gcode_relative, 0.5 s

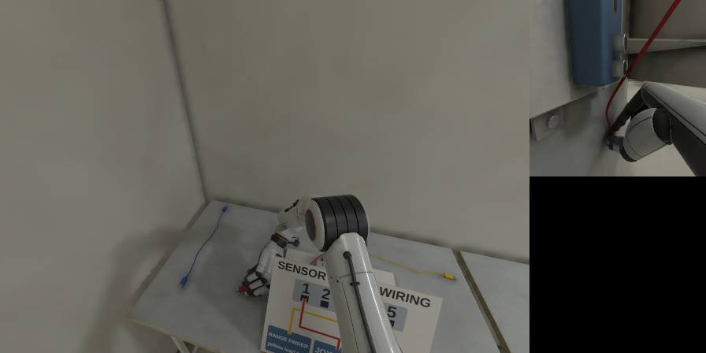R 420 340 18, -29 71 -64, -93 -38 1, 1, tips 21 48 176, 23 80 179, 9 61 101, -14 57 90, -30 57 81. Base. Camera 27 178 815, 79 19 -58, 24 -97 0

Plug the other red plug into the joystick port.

G91 G1 X19.6 Y-13.3 Z29.3 A-6.7 B3.9 C-6.9 S0.0
M100 (thumb) -0.8 -6.7 2.5
M100 (index) -0.8 6.4 2.8
M100 (middle) 0.1 0.3 -6.8
M100 (ring) 0.3 1.5 -6.6
M100 (little) -0.5 1.9 -5.1
